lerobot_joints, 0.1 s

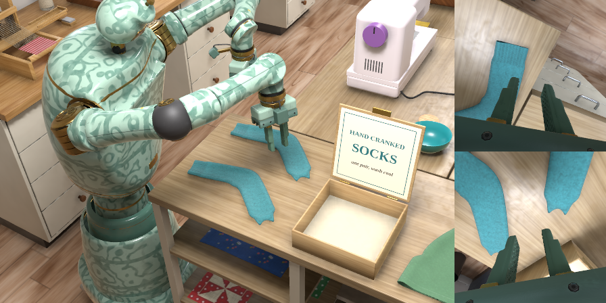R joints 124 10 -101 76 -116 112 -111, 581 -49 987, 12 -13 -98, 68 74 -2, 30. L joints 127 47 -95 124 146 -112 112, 414 175 983, -1 1 -100, 3 100 1, 30. Torso joints 211. Base. Camera 931 -1200 1945, -31 71 -63, 94 34 -8
{"right_j1.pos": 124.3, "right_j2.pos": 10.0, "right_j3.pos": -100.7, "right_j4.pos": 75.9, "right_j5.pos": -115.5, "right_j6.pos": 112.4, "right_j7.pos": -110.6, "right_grip.pos": 28, "left_j1.pos": 127.1, "left_j2.pos": 46.6, "left_j3.pos": -95.0, "left_j4.pos": 124.4, "left_j5.pos": 146.3, "left_j6.pos": -111.7, "left_j7.pos": 111.9, "left_grip.pos": 27, "t1.pos": 211.1, "forward.pos": 0.0, "left.pos": 0.0, "turn_left.pos": 0.0}

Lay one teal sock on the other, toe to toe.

{"right_j1.pos": 120.0, "right_j2.pos": 0.2, "right_j3.pos": -103.6, "right_j4.pos": 61.5, "right_j5.pos": -118.3, "right_j6.pos": 111.6, "right_j7.pos": -103.5, "right_grip.pos": 28, "left_j1.pos": 122.6, "left_j2.pos": 42.4, "left_j3.pos": -95.5, "left_j4.pos": 126.7, "left_j5.pos": 139.5, "left_j6.pos": -106.4, "left_j7.pos": 114.9, "left_grip.pos": 27, "t1.pos": 211.1, "forward.pos": 0.2, "left.pos": 0.1, "turn_left.pos": 0.0}
